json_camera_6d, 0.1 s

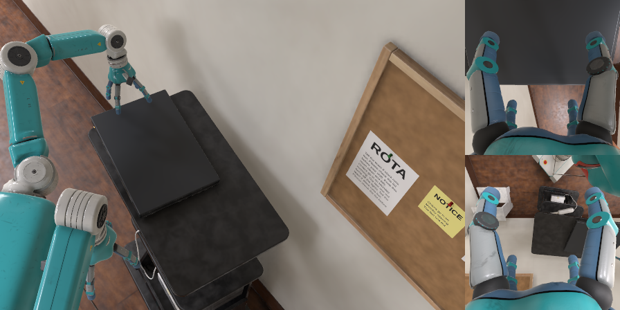R -263 208 1056, -7 54 84, 10 -84 54, 126, tips 0 -73 123, 72 0 123, 0 72 123, -72 0 123. L -336 -184 1711, 10 76 64, -27 64 -72, 126, tips 0 73 123, 73 0 123, 0 -72 123, -72 0 124. Camera 2533, 7 -54 -84
{"right": {"position": [-0.263, 0.208, 1.056], "rotation": [-0.993, -0.122, -0.003, 0.101, -0.835, 0.541], "gripper": 0.126, "thumb": [0.000, -0.073, 0.123], "index": [0.072, 0.000, 0.123], "middle": [0.000, 0.072, 0.123], "ring": [-0.072, 0.000, 0.123]}, "left": {"position": [-0.336, -0.184, 1.711], "rotation": [0.956, 0.099, -0.277, -0.274, 0.637, -0.721], "gripper": 0.126, "thumb": [0.000, 0.073, 0.123], "index": [0.073, 0.000, 0.123], "middle": [0.000, -0.072, 0.123], "ring": [-0.072, 0.000, 0.124]}}

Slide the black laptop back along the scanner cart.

{"right": {"position": [-0.263, 0.208, 1.056], "rotation": [-0.993, -0.121, -0.003, 0.101, -0.835, 0.540], "gripper": 0.126, "thumb": [0.000, -0.073, 0.123], "index": [0.072, 0.000, 0.123], "middle": [0.000, 0.072, 0.123], "ring": [-0.072, 0.000, 0.123]}, "left": {"position": [-0.337, -0.180, 1.720], "rotation": [0.956, 0.099, -0.277, -0.275, 0.637, -0.721], "gripper": 0.126, "thumb": [0.000, 0.073, 0.123], "index": [0.073, 0.000, 0.123], "middle": [0.000, -0.072, 0.123], "ring": [-0.072, 0.000, 0.123]}}
